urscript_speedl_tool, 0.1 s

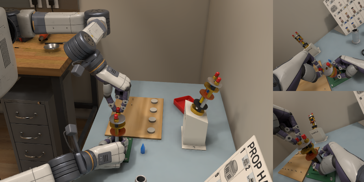R -57 611 744, 15 36 92, 99 -12 -12, 6, tips 22 32 123, 17 62 125, 6 44 67, -10 41 59, -21 40 54. L -53 503 770, 3 100 0, -99 3 11, 0, tips 15 -35 124, 16 -56 126, 6 -45 62, -10 -43 56, -22 -42 50. Base. Camera 1475, 0 50 87, 100 -1 0

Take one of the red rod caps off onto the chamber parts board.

speedl(in_tool([0.000, 0.000, 0.000, 0.00, 0.00, 0.00]), a=5) # right
rq_move(255) # right
set_thumb([-0.006, -0.031, 0.015]) # right
set_index([-0.006, 0.032, 0.011]) # right
set_middle([0.000, 0.000, 0.000]) # right
set_ring([0.000, 0.000, 0.000]) # right
set_little([-0.002, 0.008, -0.013]) # right
speedl(in_tool([0.002, 0.001, -0.018, 0.00, 0.00, 0.00]), a=5) # left
rq_move(255) # left
set_thumb([0.000, 0.000, 0.000]) # left
set_index([0.000, 0.000, 0.000]) # left
set_middle([0.000, 0.000, 0.000]) # left
set_ring([0.000, 0.000, 0.000]) # left
set_little([0.000, 0.000, 0.000]) # left
set_base([0.000, 0.000, 0.00])
